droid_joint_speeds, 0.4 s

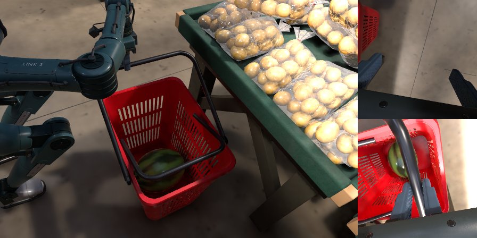R joints 94 34 -93 96 90 -96 65, 475 -159 641, 0 -14 -99, 5 99 -14, 18. L joints 121 40 -93 93 115 -105 56, 441 182 839, 0 0 -100, 0 100 0, 110. Torso joints 59. Camera 222 -820 1271, 38 47 -79, 86 -50 11

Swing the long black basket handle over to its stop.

[0.09, 0.09, 0.06, 0.03, 0.07, -0.10, -0.07, 0.87, 0.00, 0.00, 0.00, 0.00, 0.00, 0.00, 0.00, 0.00, 0.000]
